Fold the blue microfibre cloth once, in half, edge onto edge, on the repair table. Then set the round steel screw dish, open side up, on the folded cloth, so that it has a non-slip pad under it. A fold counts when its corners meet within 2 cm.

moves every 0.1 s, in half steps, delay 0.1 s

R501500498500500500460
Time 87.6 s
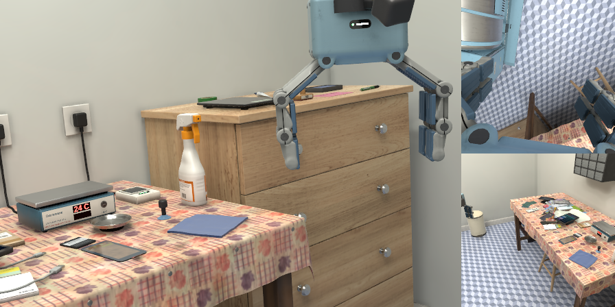C510 R522528397499600501400499508120

R497502512500498500460
R493506533500494500460
R485512560500488500500
R481518584499484502500
R479520598501482502460
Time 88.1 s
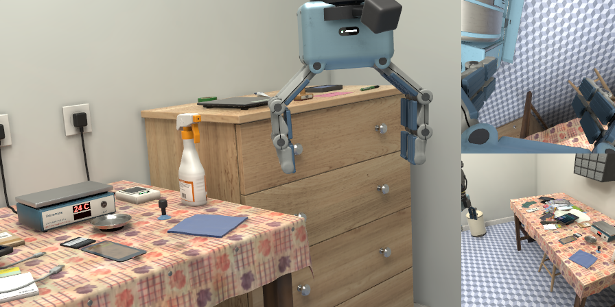C510 R520530409499600500400499500092

R477522606501480502460
R474522607501480502471
R476522610501480502500
R476520610501480502500
R475522611501478502500
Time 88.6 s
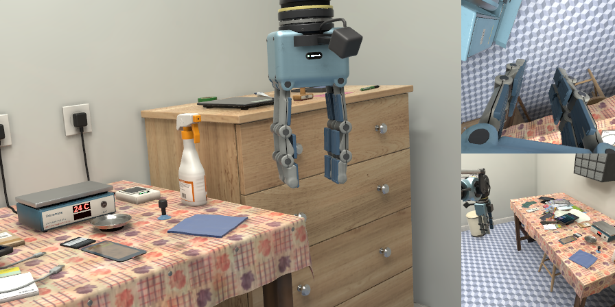C510 R514536437498600498402498482044

R475522611501478502500
R474520609501480502500
R474520609503480503500
R474522609503480503500
R476522610501480502500
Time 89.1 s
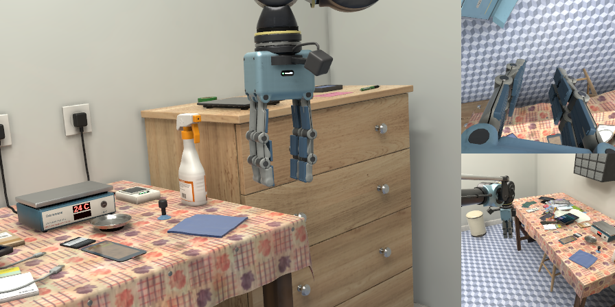C510 R508542467497600497407496464044

R475522611502480501500
R473520611502478501500
R473520611503478503500
R475522611503480503500
R475522611502480501500
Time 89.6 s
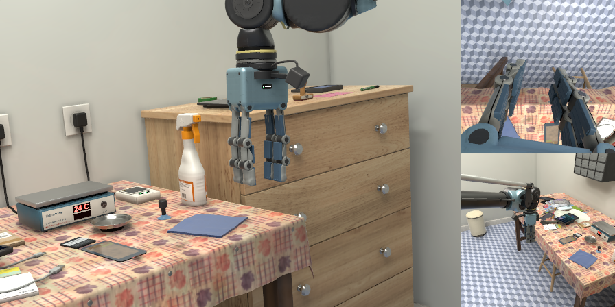C510 R502548496496600496415494447044

R473520611502480501500
R473520611501478502500
R473522611501478502500
R473522611501480502500
R473520611502480501500
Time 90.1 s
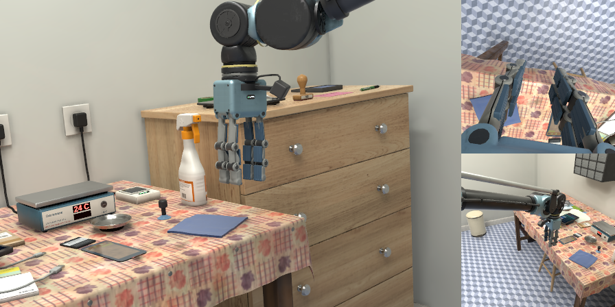C510 R496554525495600494427493432044

R475520611502480501500
R475522611502480501500
R475522611501480502500
R473522611501478502500
R473526611501478502500
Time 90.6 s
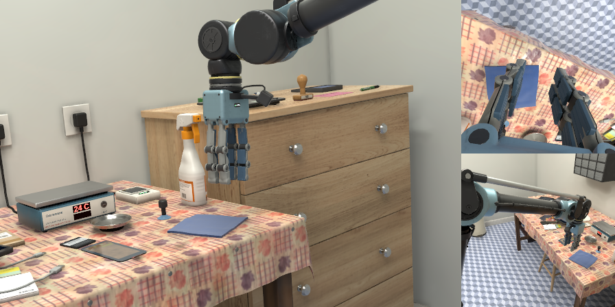C510 R490560554496600492441491420044

R475534605502482501500
R477544599502484501500
R481552584
R486558565502496501500
R489552539
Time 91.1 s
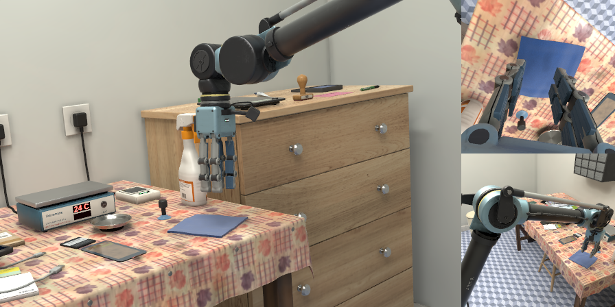C510 R485572577496600492450491414044

R494542521
R498526508
hold
R499500498
hold
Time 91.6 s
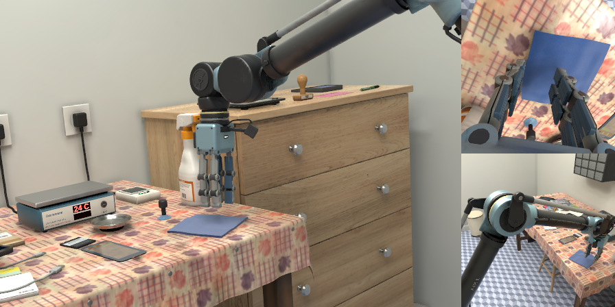C510 R485579581496600492450492414044

R499498498
hold
hold
R499496496
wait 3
R500498500
R503500505
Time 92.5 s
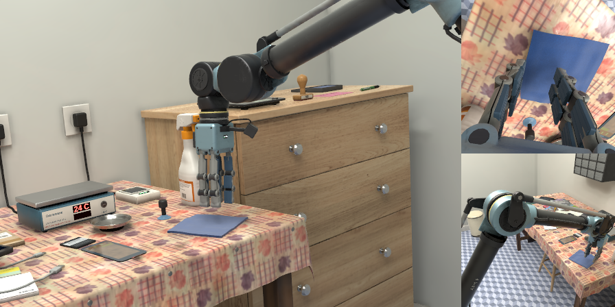C510 R485578580496600493450492414044

R504504509
R504512509
R502520507
R501526502
R499526498
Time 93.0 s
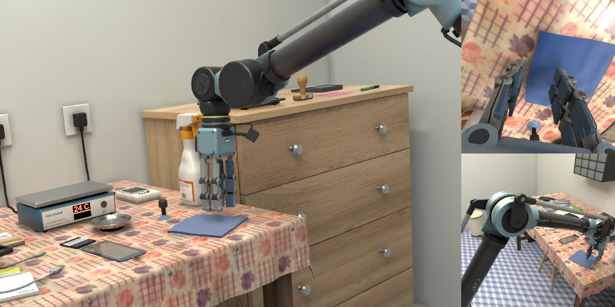C510 R485583582496600492450492414044

R499522496
R499518496
R499510498
R499504498
R499504498
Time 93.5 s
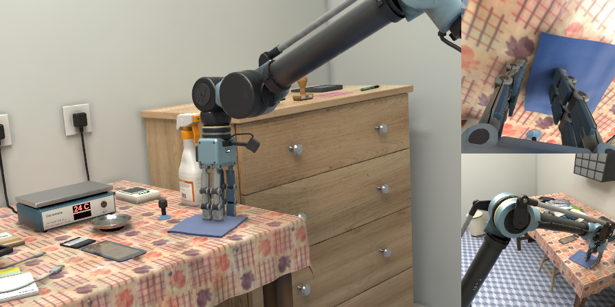C510 R485587582496600493450492414044

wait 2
R499504498499500502460
R499504498499500502460
R499506498498500501460
R499504498498500499490
R500502500500500500495
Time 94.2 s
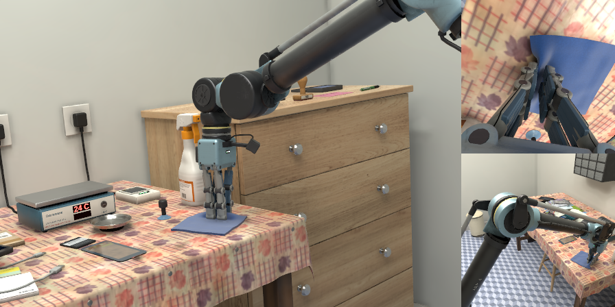C510 R485587582496600492450491414005

hold
hold
hold
hold
R497486495502500499500
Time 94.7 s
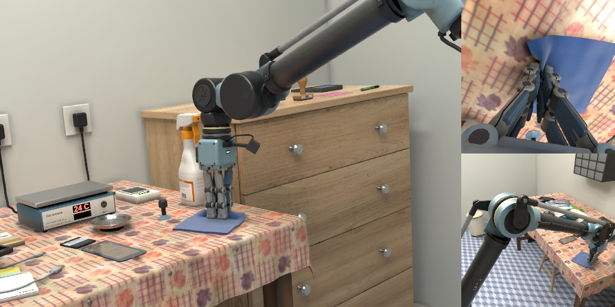C510 R485587582496600493450491414005

R494470490507500498500
R492458483512500493500
R489456478515498492500
R485464471517498490500
R481476464519498491500
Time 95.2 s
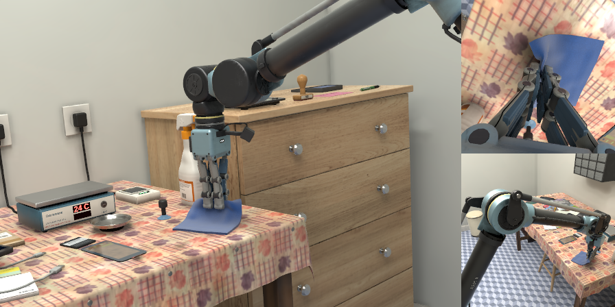C510 R483578578501600503451503413005

R480490459520498489500
R479504457517498490500
R480516459517498490500
R483520464517498490500
R485518471515498492500
